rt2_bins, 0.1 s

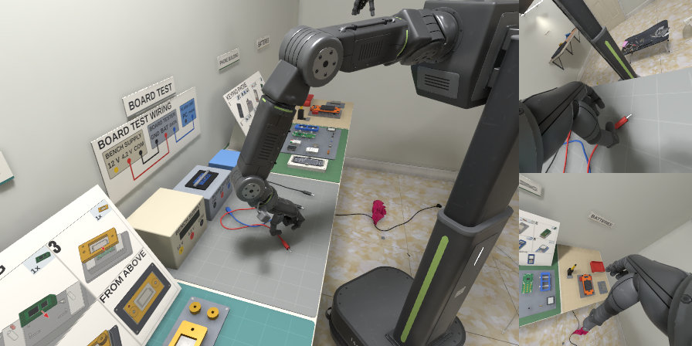R 560 -97 518, 0 0 -100, 100 0 0, 81, tips 13 -10 103, 18 89 104, 3 89 105, -11 90 102, -24 88 86. L 64 549 52, -1 -1 -100, 9 100 -1, 17, tips 14 -19 91, 14 -60 92, 5 -37 63, -8 -34 56, -18 -33 50. Base. Camera -430 884 596, 76 -39 -52, -47 -89 -1

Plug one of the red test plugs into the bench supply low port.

0 128 128 128 128 128 128 0 128 128 128 128 128 128 128 128 128 128 128 128 128 128 128 128 127 125 128 128 128 212 128 130 128 127 126 128 128 128 128 128 128 128 128 128 128 128 128 128
